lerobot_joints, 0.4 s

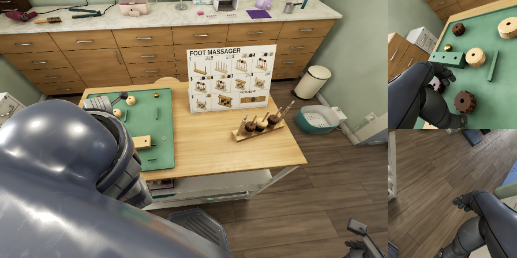R joints 35 -10 0 136 0 -100 0, 276 -328 939, -17 12 -98, 80 -56 -21, 96, tips 15 -12 123, 21 106 124, 4 106 125, -13 107 122, -28 104 102. L joints 87 11 -25 109 -10 -85 23, 223 583 927, 0 0 -100, -6 -100 0, 65, tips 15 -7 124, 24 -87 125, 7 -87 125, -10 -40 66, -21 -39 59. Torso joints 647. Base. Head 33 56. Camera 91 40 1497, 47 31 -83, 55 -83 0
{"right_j1.pos": 35.3, "right_j2.pos": -10.3, "right_j3.pos": -0.2, "right_j4.pos": 135.5, "right_j5.pos": 0.0, "right_j6.pos": -100.2, "right_j7.pos": 0.1, "right_grip.pos": 100, "right_thumb_x.pos": 14.9, "right_thumb_y.pos": -12.0, "right_thumb_z.pos": 123.1, "right_index_x.pos": 21.1, "right_index_y.pos": 105.6, "right_index_z.pos": 124.2, "right_middle_x.pos": 4.0, "right_middle_y.pos": 106.3, "right_middle_z.pos": 125.3, "right_ring_x.pos": -12.5, "right_ring_y.pos": 106.7, "right_ring_z.pos": 121.6, "right_little_x.pos": -28.1, "right_little_y.pos": 104.4, "right_little_z.pos": 102.2, "left_j1.pos": 87.2, "left_j2.pos": 11.5, "left_j3.pos": -24.7, "left_j4.pos": 109.0, "left_j5.pos": -10.2, "left_j6.pos": -85.4, "left_j7.pos": 22.7, "left_grip.pos": 68, "left_thumb_x.pos": 15.1, "left_thumb_y.pos": -6.8, "left_thumb_z.pos": 124.4, "left_index_x.pos": 24.1, "left_index_y.pos": -87.1, "left_index_z.pos": 125.1, "left_middle_x.pos": 6.7, "left_middle_y.pos": -86.7, "left_middle_z.pos": 125.1, "left_ring_x.pos": -9.8, "left_ring_y.pos": -40.2, "left_ring_z.pos": 66.0, "left_little_x.pos": -21.4, "left_little_y.pos": -38.8, "left_little_z.pos": 59.4, "t1.pos": 647.0, "forward.pos": 0.0, "left.pos": 0.0, "turn_left.pos": 0.0, "pan.pos": 33.5, "tilt.pos": 55.6}

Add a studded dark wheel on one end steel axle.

{"right_j1.pos": 35.3, "right_j2.pos": -10.3, "right_j3.pos": -0.2, "right_j4.pos": 135.5, "right_j5.pos": 0.0, "right_j6.pos": -100.2, "right_j7.pos": 0.1, "right_grip.pos": 100, "right_thumb_x.pos": 14.9, "right_thumb_y.pos": -12.0, "right_thumb_z.pos": 123.1, "right_index_x.pos": 21.1, "right_index_y.pos": 105.6, "right_index_z.pos": 124.3, "right_middle_x.pos": 3.9, "right_middle_y.pos": 106.3, "right_middle_z.pos": 125.3, "right_ring_x.pos": -12.6, "right_ring_y.pos": 106.7, "right_ring_z.pos": 121.6, "right_little_x.pos": -28.2, "right_little_y.pos": 104.3, "right_little_z.pos": 102.2, "left_j1.pos": 87.1, "left_j2.pos": 11.0, "left_j3.pos": -24.8, "left_j4.pos": 109.1, "left_j5.pos": -10.4, "left_j6.pos": -85.2, "left_j7.pos": 22.8, "left_grip.pos": 68, "left_thumb_x.pos": 15.1, "left_thumb_y.pos": -6.5, "left_thumb_z.pos": 124.4, "left_index_x.pos": 24.1, "left_index_y.pos": -87.4, "left_index_z.pos": 125.1, "left_middle_x.pos": 6.7, "left_middle_y.pos": -86.8, "left_middle_z.pos": 125.1, "left_ring_x.pos": -9.8, "left_ring_y.pos": -39.7, "left_ring_z.pos": 65.7, "left_little_x.pos": -20.8, "left_little_y.pos": -39.5, "left_little_z.pos": 59.5, "t1.pos": 647.0, "forward.pos": 0.1, "left.pos": -0.1, "turn_left.pos": 0.0, "pan.pos": 33.4, "tilt.pos": 55.5}
